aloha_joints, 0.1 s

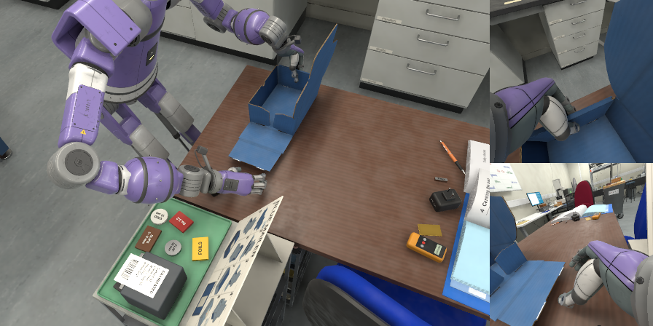R joints 73 68 -90 107 122 2 -2, 439 -151 781, -4 74 -67, 100 5 0, 62, tips 15 9 125, 21 85 126, 4 86 126, -13 86 121. L joints 23 33 -8 125 8 -101 114, 419 300 787, 34 -29 -90, -6 -96 28, 5, tips 14 -25 123, 21 -44 123, 5 -44 124, -12 -46 121. Torso joints 410. Base. Camera 768 -765 1771, -29 52 -80, 90 44 -4
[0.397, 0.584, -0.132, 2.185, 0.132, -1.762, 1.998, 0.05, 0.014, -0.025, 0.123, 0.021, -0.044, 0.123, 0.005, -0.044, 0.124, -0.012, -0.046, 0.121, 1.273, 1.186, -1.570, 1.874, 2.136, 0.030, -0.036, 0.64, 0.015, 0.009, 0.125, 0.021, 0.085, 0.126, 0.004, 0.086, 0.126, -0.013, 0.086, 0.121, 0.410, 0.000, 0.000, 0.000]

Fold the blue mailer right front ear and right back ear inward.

[0.371, 0.583, -0.075, 2.174, 0.199, -1.717, 1.985, 0.00, 0.015, -0.046, 0.116, 0.020, -0.036, 0.120, 0.005, -0.037, 0.120, -0.011, -0.043, 0.120, 1.275, 1.186, -1.571, 1.874, 2.136, 0.030, -0.036, 0.65, 0.015, 0.008, 0.125, 0.021, 0.085, 0.126, 0.004, 0.085, 0.126, -0.013, 0.086, 0.121, 0.410, 0.000, 0.000, 0.000]
